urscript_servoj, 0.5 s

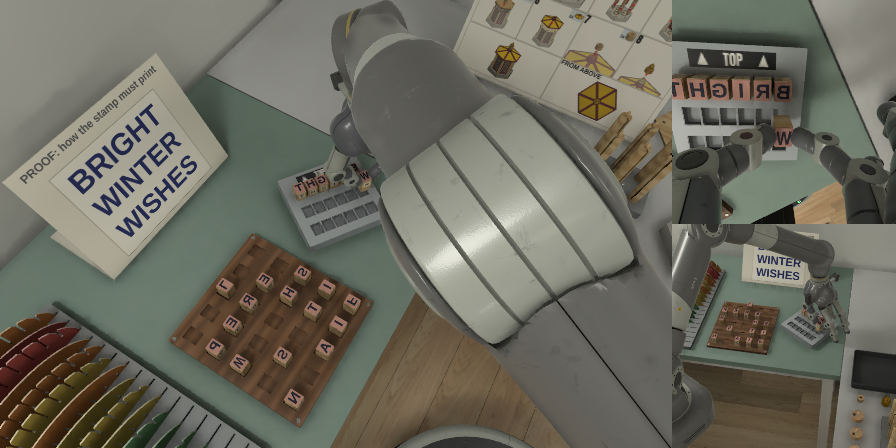R joints -25 55 -44 85 19 65 50, 686 -52 69, 0 -7 -100, -9 -99 7, 13, tips 0 -20 175, 30 95 176, 0 16 177, -30 95 176. Torso joints 755. Camera 310 263 749, 40 -28 -87, -51 -86 5
servoj([-0.4392, 0.9523, -0.7614, 1.4845, 0.3388, 1.1401, 0.8795])
rq_move(234)
set_thumb([0.000, -0.020, 0.175])
set_index([0.030, 0.095, 0.176])
set_middle([0.000, 0.016, 0.177])
set_ring([-0.030, 0.095, 0.176])
set_torso([0.755])

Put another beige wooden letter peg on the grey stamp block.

servoj([-0.4414, 0.9847, -0.7648, 1.4837, 0.3786, 1.1185, 0.8702])
rq_move(255)
set_thumb([0.000, -0.010, 0.171])
set_index([0.030, 0.095, 0.177])
set_middle([0.000, 0.001, 0.171])
